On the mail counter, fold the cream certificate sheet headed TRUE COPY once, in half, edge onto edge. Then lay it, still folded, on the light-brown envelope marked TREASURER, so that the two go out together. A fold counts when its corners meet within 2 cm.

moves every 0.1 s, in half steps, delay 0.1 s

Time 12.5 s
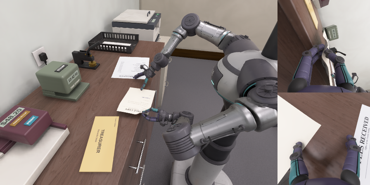C538 R497626431431570482464488592083t500450596i508549597m492549596e562558457 L503624372403500524510410541000t500503598i508496598m492498598e526596317

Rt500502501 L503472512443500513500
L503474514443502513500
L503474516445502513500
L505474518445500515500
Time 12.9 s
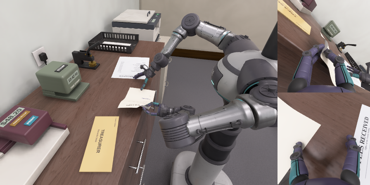C538 R497626431431570482464488592083t500450596i508549597m492549596e562558457 L504618375403500525519436574000t500503598i508496598m492498597e523589322

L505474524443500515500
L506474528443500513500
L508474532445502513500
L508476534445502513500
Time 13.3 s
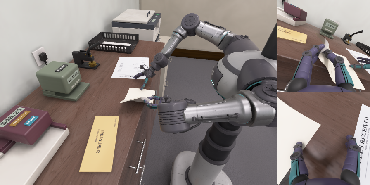C538 R497626431431570482464488592083t500450596i508549597m492549596e562558457 L505612380403500525524474594000t500502598i508497598m492498597e521583329

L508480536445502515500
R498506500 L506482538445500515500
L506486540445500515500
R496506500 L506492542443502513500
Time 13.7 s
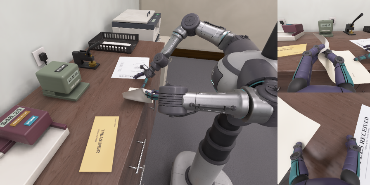C538 R496626431431570482464488592083t500449596i508549597m492549596e562558457 L507608388403500526525516595000t500502597i508497598m492498597e521576339

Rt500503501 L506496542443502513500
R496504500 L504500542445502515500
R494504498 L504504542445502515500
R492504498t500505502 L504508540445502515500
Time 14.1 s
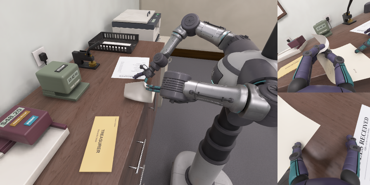C538 R496626431431570482463488592083t500448595i508549597m492549596e562558456 L508608397404500527522556580000t500502597i508497598m492497598e525572349

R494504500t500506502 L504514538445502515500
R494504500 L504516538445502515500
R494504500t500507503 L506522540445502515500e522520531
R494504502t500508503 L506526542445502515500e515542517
